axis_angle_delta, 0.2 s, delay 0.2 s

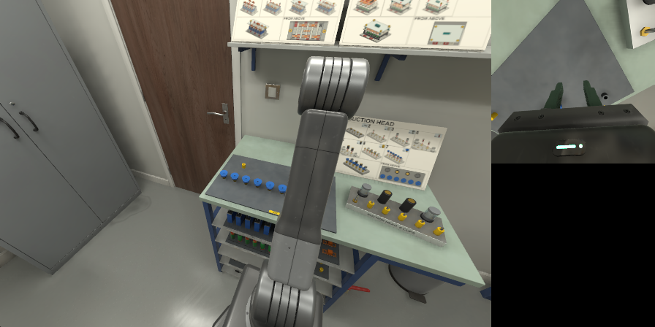R 579 -39 997, 0 0 -100, -54 -84 0, 40. Base. Camera -88 31 1533, 73 28 -63, 36 -93 0

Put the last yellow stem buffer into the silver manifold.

position: 1.3 9.9 0.0; rotation: -0.01 0.06 1.00 1.0
base: 0.0 0.0 0.0
